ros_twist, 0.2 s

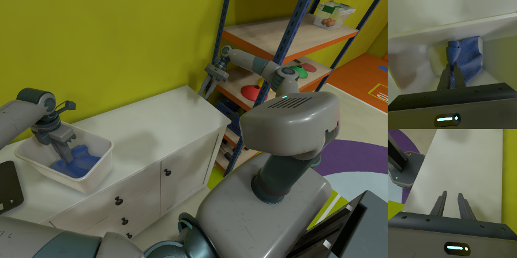R 660 -417 94, -6 58 -81, 99 11 0, 36. L 619 299 87, -1 0 -100, -86 -50 1, 10. Camera 22 284 739, 49 -52 -70, -63 -77 13

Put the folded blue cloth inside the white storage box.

right_twist: {linear: {x: 0.000, y: 0.000, z: 0.000}, angular: {x: 0.00, y: 0.00, z: 0.00}}
right_gripper: {position: 0.036}
left_twist: {linear: {x: 0.087, y: 0.051, z: -0.082}, angular: {x: 0.00, y: 0.00, z: 0.00}}
left_gripper: {position: 0.006}
